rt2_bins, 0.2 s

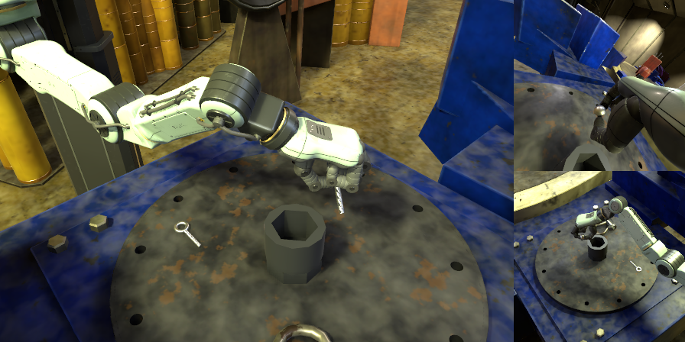R 451 752 156, -8 21 -97, -7 97 22, 0, tips 22 42 128, 26 66 131, 8 55 76, -14 52 67. Camera 1003 677 634, -77 -9 -63, -9 100 -3

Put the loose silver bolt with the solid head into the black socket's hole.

0 132 114 133 124 153 114 254 128 128 128 128 128 128 128 128 128 128 128 128
